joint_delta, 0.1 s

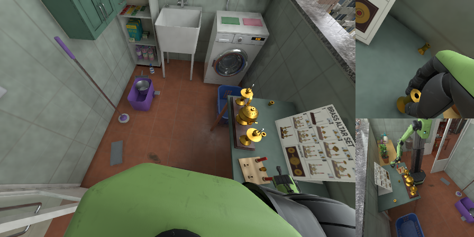R joints -21 40 68 -67 110, 164 -597 76, -15 -8 -99, -24 -96 12, 10, tips 15 31 124, 24 56 126, 6 55 125, -10 40 60. Torso joints 852. Base. Camera 114 11 888, 47 9 -88, 18 -98 0

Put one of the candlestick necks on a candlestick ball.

R471514536507495490t502512497i498492497m500496498r500501498
